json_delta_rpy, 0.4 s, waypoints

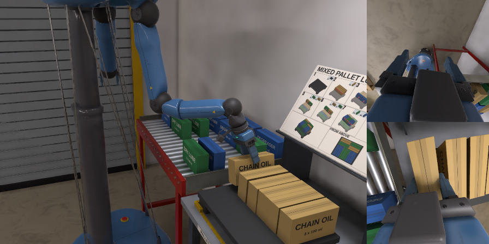R 322 -619 126, 29 -27 -92, -22 -95 21, 55. L 252 658 184, 0 0 -100, 94 -34 0, 94. Base. Camera -542 -1395 687, 53 77 -34, 83 -56 1

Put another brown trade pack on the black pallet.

{"right": {"position": {"x": -2.1, "y": -5.5, "z": -20.1}, "rotation": {"roll": -0.2, "pitch": 0.0, "yaw": -0.1}, "grip": 0.48}, "left": {"position": {"x": -0.3, "y": 0.8, "z": -0.7}}, "base": {"forward": 0.6, "left": 0.2, "turn_left": 0.0}}
